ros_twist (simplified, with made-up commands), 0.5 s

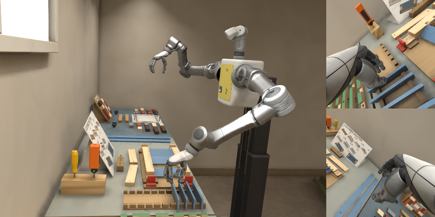R 503 -322 1366, 0 1 -100, 98 21 0, 62, tips 12 12 134, 25 90 136, 6 89 136, -11 90 131. L 502 525 938, -4 1 -100, -100 8 4, 20, tips 16 -33 134, 25 -68 136, 7 -69 136, -11 -43 71. Base. Camera 748 1664 1475, -14 -97 -18, -99 14 6

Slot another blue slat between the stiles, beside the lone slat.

right_twist: {linear: {x: 0.000, y: 0.000, z: 0.000}, angular: {x: 0.00, y: 0.00, z: 0.00}}
right_gripper: {position: 0.062}
right_thumb: {thumb_x: 0.000, thumb_y: 0.000, thumb_z: 0.000}
right_index: {index_x: 0.000, index_y: 0.000, index_z: 0.000}
right_middle: {middle_x: 0.000, middle_y: 0.000, middle_z: 0.000}
right_ring: {ring_x: 0.000, ring_y: 0.000, ring_z: 0.000}
left_twist: {linear: {x: 0.003, y: 0.022, z: -0.038}, angular: {x: -0.01, y: -0.04, z: 0.11}}
left_gripper: {position: 0.020}
left_thumb: {thumb_x: 0.000, thumb_y: 0.000, thumb_z: 0.000}
left_index: {index_x: 0.000, index_y: 0.000, index_z: 0.000}
left_middle: {middle_x: 0.000, middle_y: 0.000, middle_z: 0.000}
left_ring: {ring_x: 0.000, ring_y: 0.000, ring_z: 0.000}
cmd_vel: {linear: {x: 0.000, y: 0.000}, angular: {z: 0.000}}
